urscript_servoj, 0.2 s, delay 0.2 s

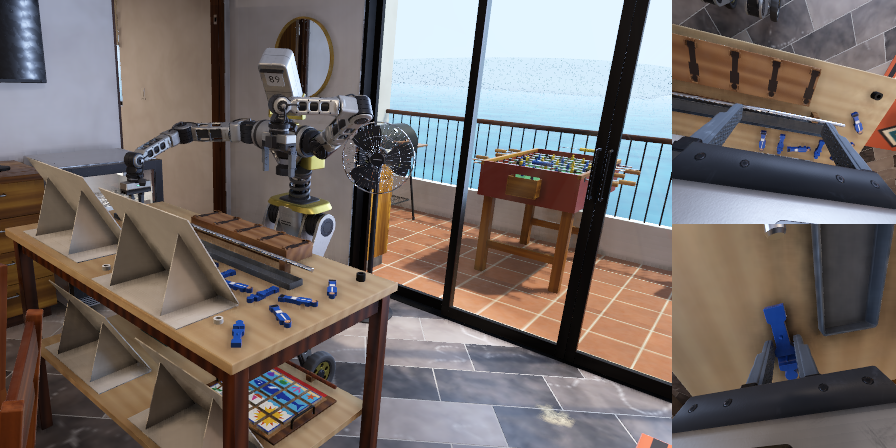R joints 85 53 -104 70 -87 72 -77, 512 -391 14, 0 0 -100, 100 6 0, 27. L joints -26 125 35 97 122 -90 26, 411 349 289, 0 0 -100, 0 100 0, 110. Torso joints 427. Base. Camera 1554 1567 610, -73 -62 -29, -65 75 5
servoj([1.4891, 0.9270, -1.8186, 1.2178, -1.5101, 1.2624, -1.3381]) # right
rq_move(192) # right
servoj([-0.4510, 2.1867, 0.6155, 1.6989, 2.1227, -1.5718, 0.4512]) # left
rq_move(0) # left
set_torso([0.427])
set_base([0.000, 0.000, 0.0000])

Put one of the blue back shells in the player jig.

servoj([1.5372, 0.9463, -1.8075, 1.2766, -1.5149, 1.3147, -1.3175]) # right
rq_move(254) # right
servoj([-0.4503, 2.1858, 0.6152, 1.6994, 2.1223, -1.5720, 0.4510]) # left
